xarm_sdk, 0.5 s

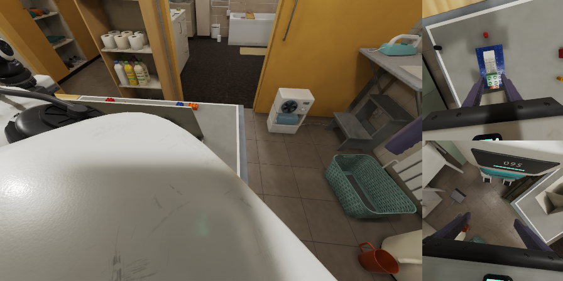R 303 -31 392, 0 0 -100, 1 100 0, 128. L -84 717 95, 0 0 -100, 72 69 0, 48. Base. Head 54 49. Camera 115 64 490, 38 54 -75, 81 -58 0
right.set_servo_cartesian([303.5, -31.4, 391.8, 179.7, 0.0, 179.6])
right.set_gripper_position(850)
left.set_servo_cartesian([-84.4, 716.7, 95.4, -180.0, 0.2, 133.9])
left.set_gripper_position(322)
base.move(0.0, 0.0, 0.0)
head.move(54.5, 48.7)

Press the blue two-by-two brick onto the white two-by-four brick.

left.set_servo_cartesian([-67.8, 732.5, 141.6, -180.0, 0.1, 133.9])
left.set_gripper_position(295)
head.move(54.3, 48.7)
